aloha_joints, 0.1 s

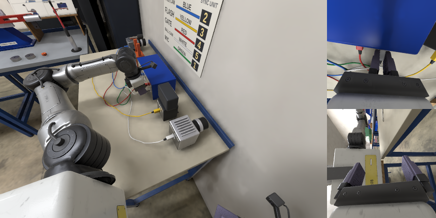R joints 33 19 -32 124 115 -84 31, 307 -10 881, -60 78 -19, 34 4 -94, 94. L joints 100 118 -88 133 91 -89 17, 248 526 858, 21 0 -98, 2 -100 1, 13. Torso joints 128. Base. Head 69 52. Camera 187 71 1271, 22 58 -78, 93 -36 0
[1.746, 2.053, -1.537, 2.317, 1.585, -1.561, 0.289, 0.14, 0.574, 0.327, -0.557, 2.159, 2.013, -1.471, 0.535, 1.00, 0.128, 0.000, 0.000, 0.000, 1.200, 0.901]

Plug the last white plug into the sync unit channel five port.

[1.745, 2.045, -1.538, 2.311, 1.582, -1.557, 0.294, 0.00, 0.575, 0.326, -0.557, 2.157, 2.013, -1.471, 0.534, 1.00, 0.128, 0.000, 0.000, 0.000, 1.198, 0.901]
